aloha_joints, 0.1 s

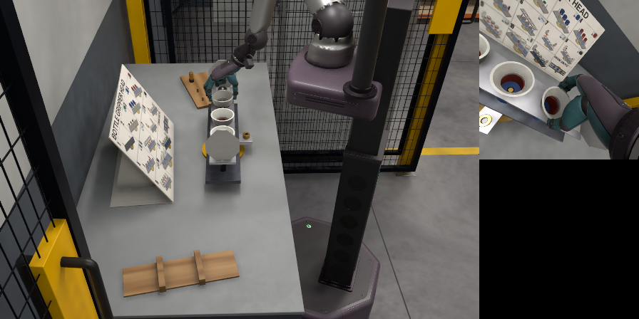R joints 42 53 24 131 -22 -26 -32, 412 -22 156, -1 0 -100, 92 39 -1, 66, tips 14 7 124, 24 88 125, 6 87 125, -10 43 56, -22 42 51. Torso joints 870. Base. Camera -146 1282 1033, 27 -72 -63, -93 -36 0
[0.728, 0.930, 0.425, 2.284, -0.379, -0.461, -0.557, 0.68, 0.014, 0.007, 0.124, 0.024, 0.088, 0.125, 0.006, 0.087, 0.125, -0.010, 0.043, 0.056, -0.022, 0.042, 0.051, 0.870, 0.000, 0.000, 0.000]

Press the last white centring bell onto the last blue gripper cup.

[0.725, 0.936, 0.422, 2.283, -0.378, -0.466, -0.559, 0.53, 0.016, 0.027, 0.123, 0.023, 0.077, 0.125, 0.006, 0.077, 0.124, -0.010, 0.042, 0.056, -0.021, 0.042, 0.051, 0.870, 0.000, 0.000, 0.000]
